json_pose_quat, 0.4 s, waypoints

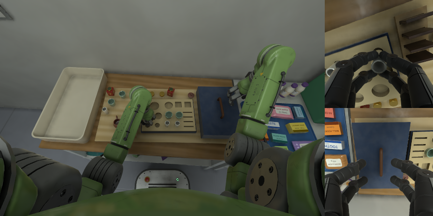R 448 -351 279, 0 0 -100, 0 100 0, 43, tips 18 -30 147, 18 30 147, -18 30 147, -18 -30 147. L 416 89 105, -1 0 -100, 34 94 0, 0, tips 18 8 146, 18 -9 146, -18 -9 145, -18 9 146. Base. Head 0 62. Camera 97 -1 865, 47 0 -88, 0 -100 0
{"right": {"position": [0.448, -0.351, 0.279], "rotation": [0.001, 0.000, -1.000, 0.000], "gripper": 0.043, "thumb": [0.018, -0.030, 0.147], "index": [0.018, 0.030, 0.147], "middle": [-0.018, 0.030, 0.147], "ring": [-0.018, -0.030, 0.147]}, "left": {"position": [0.416, 0.089, 0.105], "rotation": [0.004, -0.174, -0.985, 0.001], "gripper": 0.000, "thumb": [0.018, 0.008, 0.146], "index": [0.018, -0.009, 0.146], "middle": [-0.018, -0.009, 0.145], "ring": [-0.018, 0.009, 0.146]}, "base": [0.000, 0.000, 0.000], "head": [0.002, 1.083]}

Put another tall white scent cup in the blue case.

{"right": {"position": [0.447, -0.351, 0.279], "gripper": 0.044, "index": [0.018, 0.030, 0.146], "middle": [-0.018, 0.030, 0.146]}, "left": {"position": [0.416, 0.089, 0.097], "rotation": [0.001, -0.174, -0.985, 0.004], "gripper": 0.001, "thumb": [0.018, 0.009, 0.146], "index": [0.018, -0.008, 0.146], "middle": [-0.018, -0.010, 0.146], "ring": [-0.018, 0.008, 0.147]}}
